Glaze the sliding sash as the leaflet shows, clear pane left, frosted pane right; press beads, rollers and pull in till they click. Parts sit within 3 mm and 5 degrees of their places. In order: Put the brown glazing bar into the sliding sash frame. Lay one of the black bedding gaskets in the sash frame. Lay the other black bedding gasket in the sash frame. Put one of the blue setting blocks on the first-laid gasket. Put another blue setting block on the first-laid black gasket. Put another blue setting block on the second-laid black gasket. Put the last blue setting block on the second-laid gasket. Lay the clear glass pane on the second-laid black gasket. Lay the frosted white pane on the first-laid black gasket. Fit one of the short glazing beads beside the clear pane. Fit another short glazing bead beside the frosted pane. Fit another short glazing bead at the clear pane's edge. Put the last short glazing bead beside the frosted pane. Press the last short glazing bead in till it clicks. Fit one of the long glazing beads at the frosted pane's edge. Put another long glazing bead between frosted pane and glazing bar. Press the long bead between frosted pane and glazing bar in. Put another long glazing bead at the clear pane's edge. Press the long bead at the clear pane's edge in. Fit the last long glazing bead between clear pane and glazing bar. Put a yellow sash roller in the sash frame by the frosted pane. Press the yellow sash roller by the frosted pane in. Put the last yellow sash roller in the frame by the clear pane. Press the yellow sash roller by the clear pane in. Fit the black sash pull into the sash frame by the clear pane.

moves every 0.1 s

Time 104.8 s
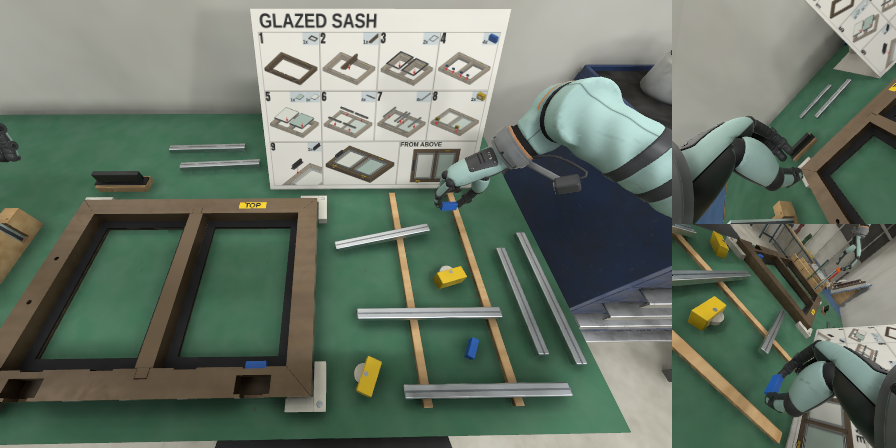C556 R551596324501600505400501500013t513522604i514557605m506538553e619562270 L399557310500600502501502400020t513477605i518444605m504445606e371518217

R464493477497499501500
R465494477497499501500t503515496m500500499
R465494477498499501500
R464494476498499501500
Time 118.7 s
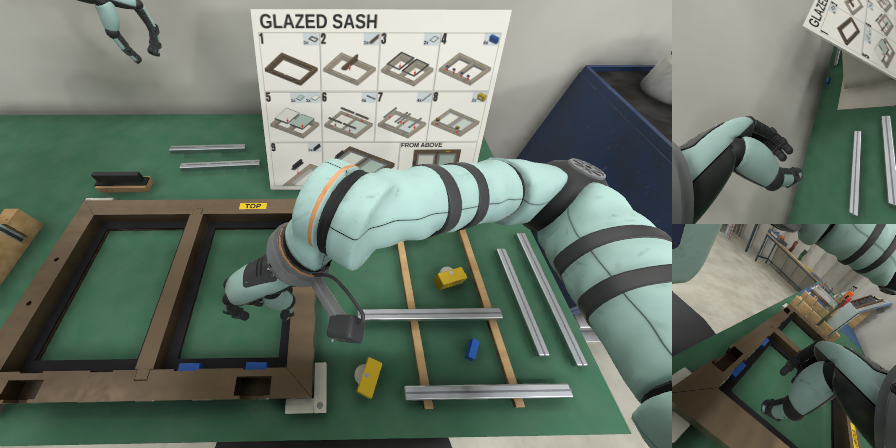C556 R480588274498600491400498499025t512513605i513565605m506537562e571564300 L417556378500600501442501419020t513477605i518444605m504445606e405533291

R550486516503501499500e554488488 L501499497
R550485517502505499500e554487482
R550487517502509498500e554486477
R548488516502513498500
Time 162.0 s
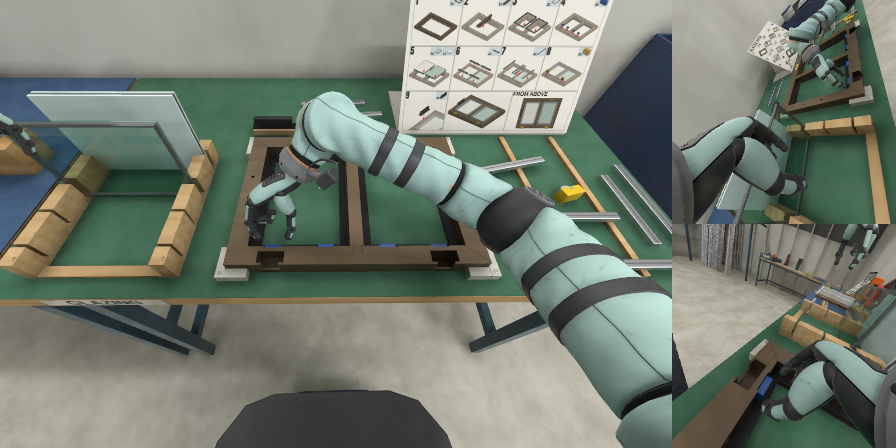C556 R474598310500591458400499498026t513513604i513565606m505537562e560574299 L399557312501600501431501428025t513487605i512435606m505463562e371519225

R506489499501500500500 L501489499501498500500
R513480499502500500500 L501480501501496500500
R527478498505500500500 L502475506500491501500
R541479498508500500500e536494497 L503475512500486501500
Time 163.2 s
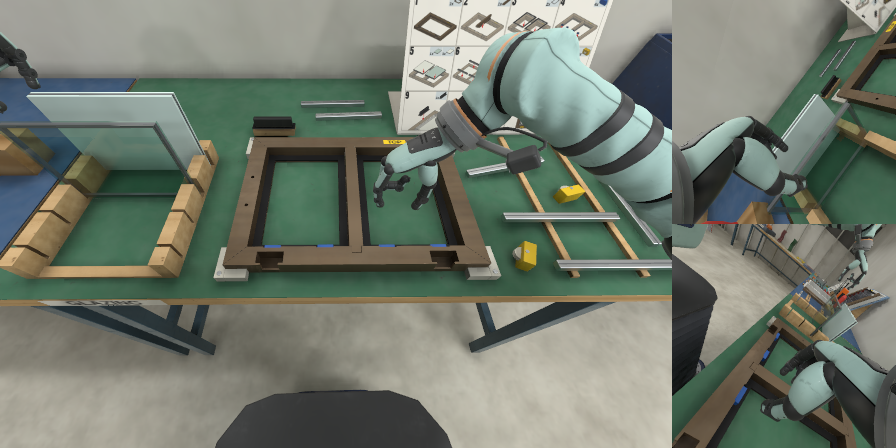C556 R527579312499599487401500511026t513513604i513565606m505537562e606562284 L400547332500600501486501401025t513487605i512435606m505463562e370526243

R552487501502513499500 L500517513501486501500
R552486501502513499500 L499523510500488501500
R552483501502513498500 L500521505500493501500
R551481501502513498500 L501516500501496500500
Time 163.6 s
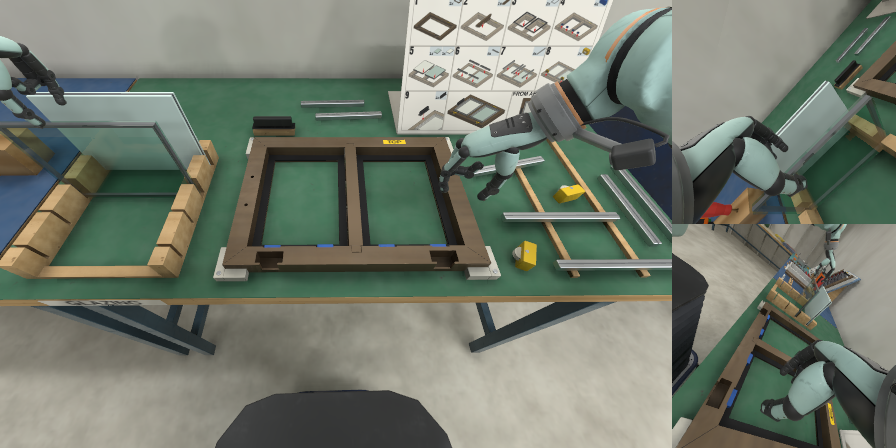C556 R549572313498600492405501531026t513513604i513565606m505537562e622555268 L400556337499600501501501400025t513487605i512435606m505463562e370529246

R550481501502513498500 L501508498
R551483500503513498500
R551485501503513498500e515478461
R552486501502513499500e510479463
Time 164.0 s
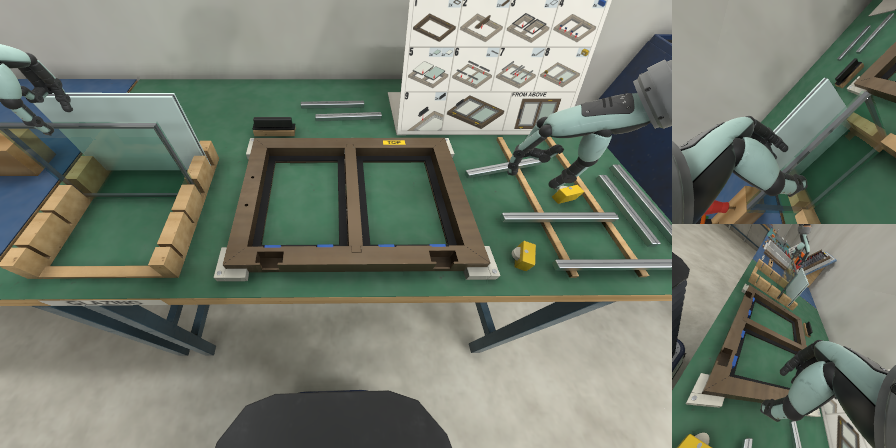C556 R571566314499600496413501549026t513513604i513565606m505537562e630545251 L400558337500600502502502400025t513487605i512435606m505463562e370529246

R552485501502513499500e507479466
R550484501503513498500e504486473
R545486501502511498500
R541488501502510498500
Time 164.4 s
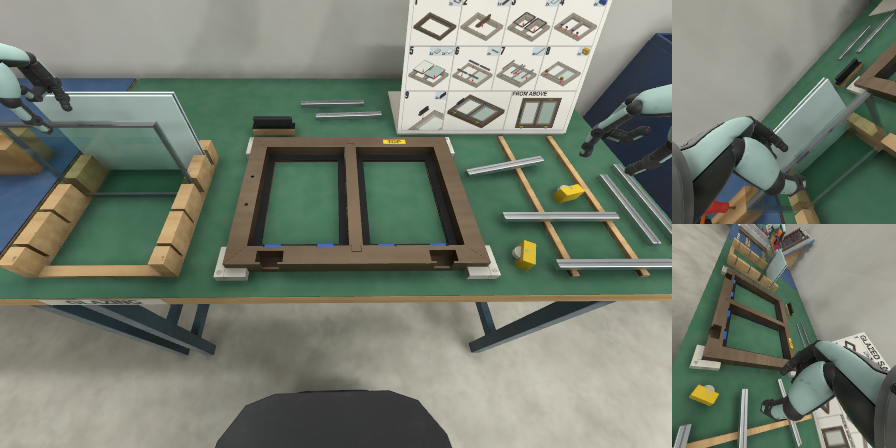C556 R589560314499600499422500562025t513513604i513565606m505537562e633540238 L400558337500600502502502400025t513487605i512435606m505463562e370529246

R531491500502508498500
R520494499501506499500
R510496498500503499500
hold
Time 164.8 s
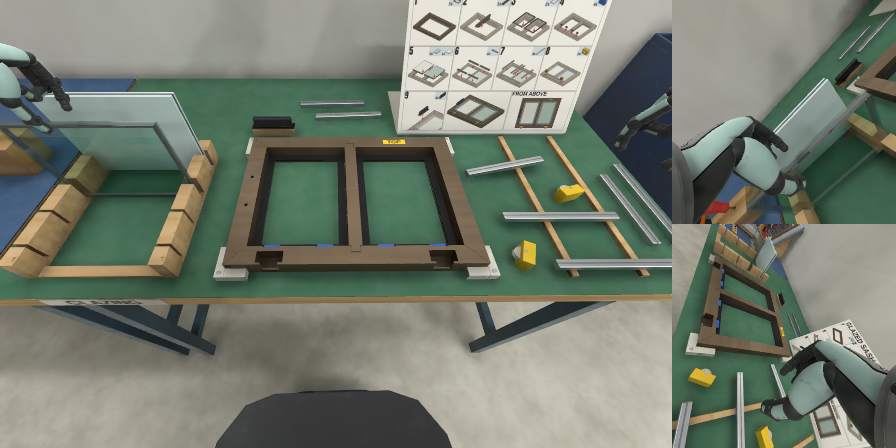C556 R599558315501600501428500569025t513513604i513565606m505537562e633542236 L400558337500600502502502400025t513487605i512435606m505463562e369529246

hold
hold
R500499499 Li500499500
Lt500506501i501493501m499500510
Lt500514500i503484500m498488529
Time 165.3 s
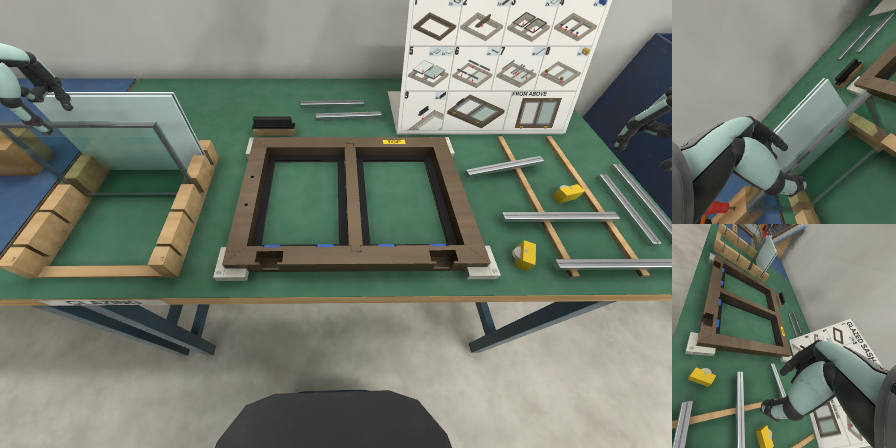C556 R599558315501600501428500569025t513513604i513565606m505537562e633542236 L400558337500600502502502400029t512490605i513431606m505464568e370529246

Lt500520499i504480499m498469540
Lt500519498i502485498m499451532
Li503490498m500462515
Lm500474502
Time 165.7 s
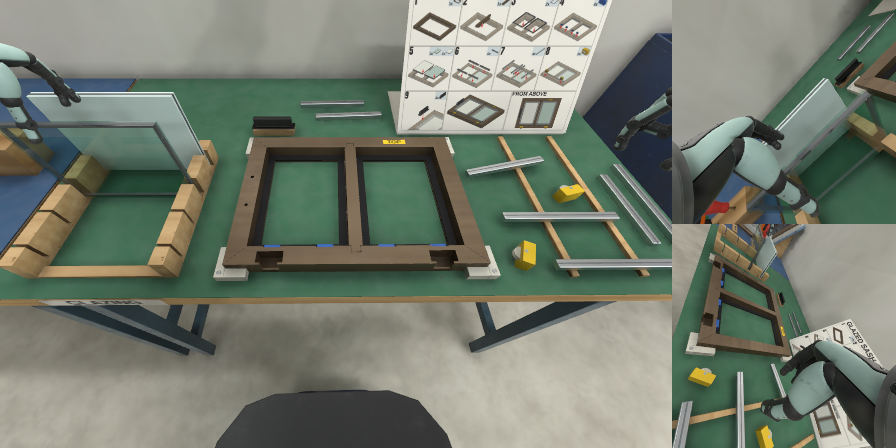C556 R599558315501600501428500569025t513513604i513565606m505537562e633542236 L400558337500600502502502400078t512509604i516413605m503422606e370529246

Lm500488499
hold
hold
L503499502500501500500t500490501i500506501m500507500
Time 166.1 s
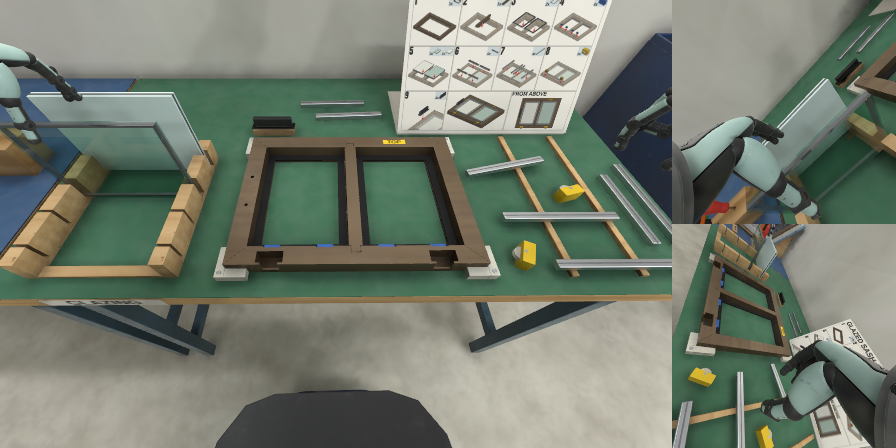C556 R599558315501600501428500569025t513513604i513565606m505537562e633542236 L400558337500600502502502400080t512511603i518411604m503410605e370529246

L506499504t500484501i500511501m500512500
L505499503t500485501i500512501m500512500
L502499500t500487500i500512500m500512500
Lt500487500i500512500m500512500
